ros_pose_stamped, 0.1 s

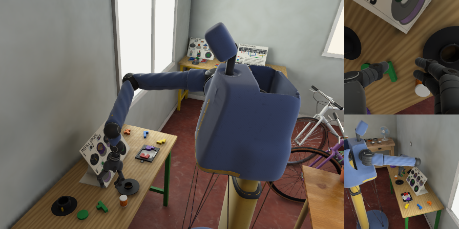R 653 66 101, 19 14 -97, -88 -42 -23, 57, tips 0 -40 177, 15 39 178, -15 39 178. Base. Camera 271 1143 1230, 3 -86 -50, -100 -6 5
pose: {position: {x: 0.6531, y: 0.0664, z: 0.1007}, orientation: {x: -0.842, y: 0.526, z: -0.041, w: 0.110}}
gripper: {position: 0.0566}
thumb: {thumb_x: 0.0000, thumb_y: -0.0404, thumb_z: 0.1767}
index: {index_x: 0.0152, index_y: 0.0388, index_z: 0.1785}
middle: {middle_x: -0.0152, middle_y: 0.0385, middle_z: 0.1780}
base: {forward: 0.0000, left: 0.0000, turn_left: 0.000}

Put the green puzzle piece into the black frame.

pose: {position: {x: 0.6683, y: 0.1106, z: 0.0999}, orientation: {x: -0.887, y: 0.460, z: -0.023, w: 0.041}}
gripper: {position: 0.0567}
thumb: {thumb_x: 0.0000, thumb_y: -0.0402, thumb_z: 0.1767}
index: {index_x: 0.0152, index_y: 0.0389, index_z: 0.1784}
middle: {middle_x: -0.0152, middle_y: 0.0386, middle_z: 0.1780}
